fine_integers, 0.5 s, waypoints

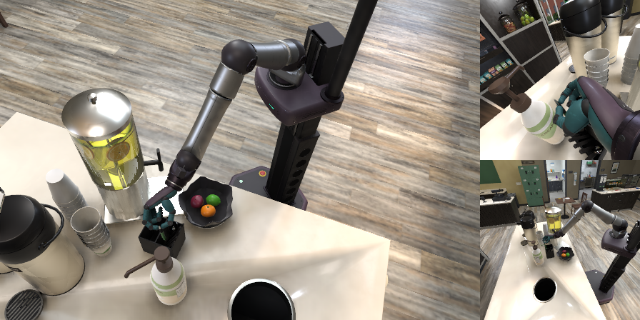R 691 369 251, 20 81 -56, 97 -26 -2, 0, tips 18 35 106, 19 55 108, 7 44 68, -10 41 61, -22 41 55. Camera 735 869 1282, -30 -51 -81, -90 43 7
69077,36923,25148,-18691,-14204,-9783,0,1752,3492,10643,1867,5502,10796,666,4378,6761,-1034,4131,6062,-2163,4068,5474

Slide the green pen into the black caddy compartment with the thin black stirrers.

68871,36203,22805,-18699,-14202,-9773,5,1764,3706,10535,1963,5210,10606,656,4377,6725,-1055,4163,6058,-2122,4056,5477
